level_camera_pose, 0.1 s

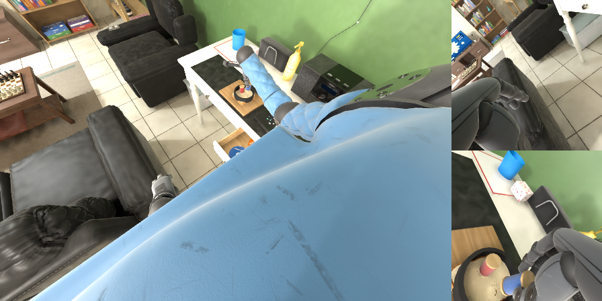R 123 554 668, 11 99 -4, 39 0 92, 21, tips 17 27 123, 25 63 124, 6 65 124, -14 43 57. L -199 592 117, 0 100 0, 60 0 -80, 96, tips 17 13 122, 29 -106 123, 6 -107 125, -18 -107 121. Camera 1453, 0 90 44, 100 0 0
R531639417511599496539500592021t500500500i500500500m500500500r500500500 L450648279500600500560500420096t500500500i500500500m500500500r500500500

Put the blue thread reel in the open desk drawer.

R531638416511599495539500592006t500511497i500496499m500493497
